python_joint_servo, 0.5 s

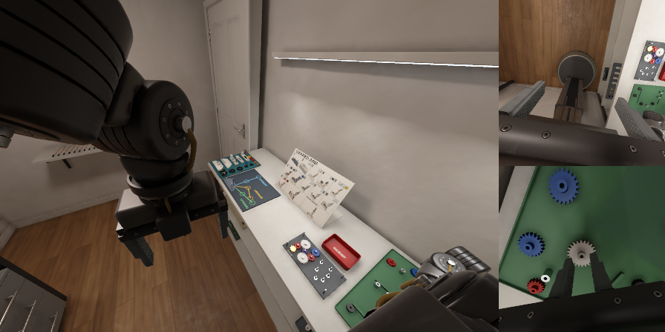R joints 1 25 79 75 21 -100 26, 109 -751 50, 0 0 -100, -81 59 0, 26. L joints 141 4 -93 119 -60 43 -144, 316 -2 537, 0 0 -100, 0 -100 0, 110. Torso joints 935. Base. Head -23 34. Camera 132 -35 799, 76 -32 -57, -39 -92 0
right.servo_j([0.019, 0.428, 1.381, 1.306, 0.367, -1.742, 0.445])
right.gripper.move(0.026)
left.servo_j([2.465, 0.063, -1.627, 2.079, -1.041, 0.757, -2.506])
left.gripper.move(0.110)
torso.move(0.935)
base.move(0.000, 0.000, 0.000)
head.move(-0.399, 0.601)

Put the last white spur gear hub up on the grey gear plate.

right.servo_j([0.025, 0.426, 1.386, 1.279, 0.364, -1.711, 0.442])
left.servo_j([2.465, 0.063, -1.628, 2.078, -1.041, 0.757, -2.507])
